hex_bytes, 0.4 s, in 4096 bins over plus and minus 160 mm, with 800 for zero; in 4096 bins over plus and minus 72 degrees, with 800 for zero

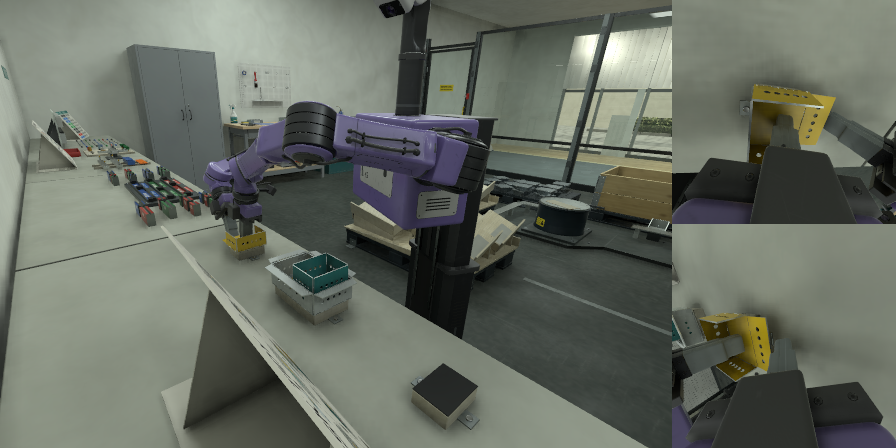R -310 400 947, 32 78 -54, -57 61 54, 0. L -253 381 880, -12 98 14, -64 -19 75, 0. Base. Camera 426, 1 35 94, 100 -2 0

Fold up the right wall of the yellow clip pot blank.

81E7107B4800800800FF47FF7E7885800800800FF6800800801
